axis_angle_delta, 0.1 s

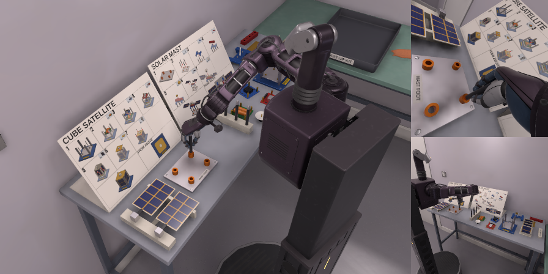R 426 69 74, 0 0 -100, 57 82 0, 2, tips 13 32 105, 20 51 106, 5 43 104, -8 36 48, -18 35 43. Base. Camera -336 673 1099, 52 -46 -71, -66 -75 0

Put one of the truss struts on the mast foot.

position: 0.1 -0.1 0.4; rotation: 0.95 -0.28 -0.11 0.3; gripper: 0.4; thumb: 0.0 -0.2 0.0; index: 0.0 0.1 0.0; middle: 0.0 0.2 0.0; ring: 0.0 0.0 0.0; little: 0.0 -0.1 0.0
base: 0.0 0.0 0.0
